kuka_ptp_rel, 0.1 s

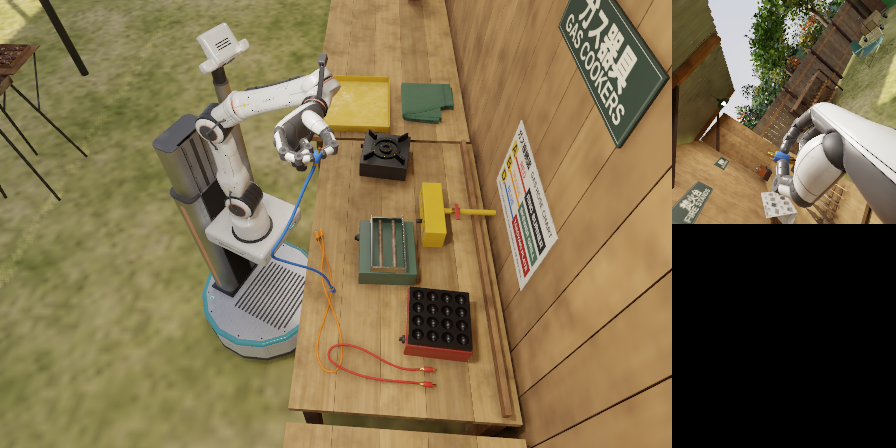R joints -10 -10 76 -116 99 126, 532 -192 1584, 83 -56 0, -56 -83 0, 2, tips 23 48 155, 28 78 157, 9 64 89, -14 61 79, -32 59 72. Torso joints 423. Base. Camera 888 -733 2212, -30 52 -80, 88 48 -2

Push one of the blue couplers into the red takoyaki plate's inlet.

GRIP(0.0)
